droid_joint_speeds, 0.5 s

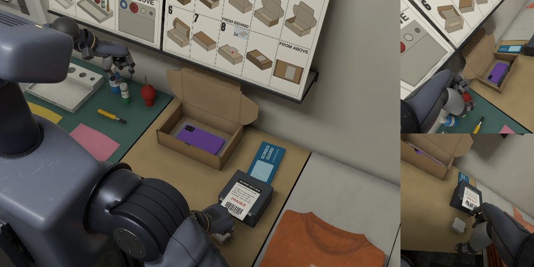R joints -9 48 -49 134 -19 -82 82, 315 -209 72, 6 -1 -100, 96 -29 6, 50, tips 15 4 125, 15 94 127, 6 44 74, -10 40 66, -21 39 60. L joints 44 58 -46 109 68 -59 13, 539 221 252, 0 -14 -99, -87 50 -6, 16, tips 15 -25 124, 15 -68 125, 7 -43 74, -10 -40 66, -21 -39 60. Torso joints 814. Base. Camera -190 -482 1135, 56 34 -76, 50 -87 -2

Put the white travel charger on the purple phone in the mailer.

[-0.02, -0.04, -0.03, -0.18, -0.06, 0.15, 0.06, 0.48, 0.000, -0.008, -0.002, 0.000, -0.004, -0.004, 0.000, 0.000, 0.003, 0.000, 0.000, 0.000, 0.000, 0.000, 0.000, 0.00, 0.00, 0.00, 0.00, 0.00, 0.00, 0.00, 0.84, 0.000, 0.000, 0.000, 0.000, 0.000, 0.000, 0.000, 0.000, 0.000, 0.000, 0.000, 0.000, 0.000, 0.000, 0.000, 0.000, 0.000, 0.000, 0.000]
